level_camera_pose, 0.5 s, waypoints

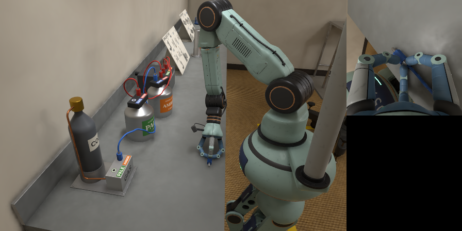R 158 688 759, -11 76 -64, 14 65 75, 13, tips 0 -18 131, 12 5 130, -11 5 131. Base. Camera 1516, 0 53 85, 100 -1 0
R540672440489576436514565575013t500500500i500500500m500500500 B500500500

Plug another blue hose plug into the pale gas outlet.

R539663439489575435514566574000t500506499i494498498m505498498
